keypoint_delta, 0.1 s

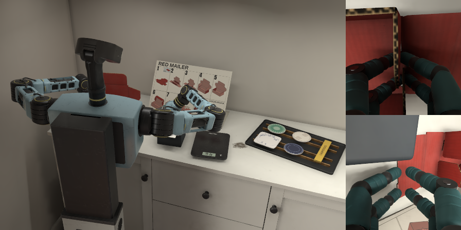R -49 1016 1646, -64 77 6, -76 -64 8, 5, tips 18 -10 131, 19 11 131, -19 10 131, -19 -11 131. L -441 1039 1689, 0 100 2, -99 -1 16, 0, tips 19 1 128, 19 -12 127, -19 -5 129, -19 7 130. Base. Camera 1056, 1 51 86, 100 -1 0

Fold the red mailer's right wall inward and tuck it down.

R500502501497496501504502500t500500500i500500500r500500500 L500511501499499496499499496t500488493i500514494m500528481r500469480 B500500500
